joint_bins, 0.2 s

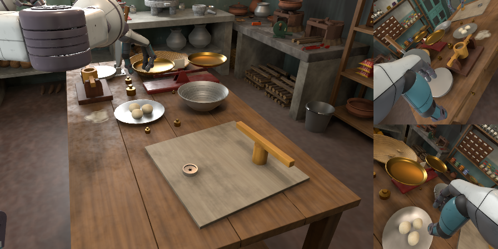R joints -20 93 44 119 57 -67 64, 635 -521 998, 0 0 -100, 91 -42 0, 45, tips 21 25 153, 30 91 154, 6 91 154. L joints 98 36 -60 83 91 -73 -32, 825 98 1002, 0 0 -100, -31 95 0, 90, tips 21 -3 153, 30 -113 155, 6 -113 155. Torso joints 437. Base. Camera -285 -1153 1397, 78 35 -52, 41 -91 0

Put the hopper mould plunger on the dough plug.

129 112 133 119 129 129 106 98 128 128 128 128 128 128 128 128 128 127 128 128 128 128 128 128 193 128 128 128 128 128 128 128 128 128 129 128 128 128
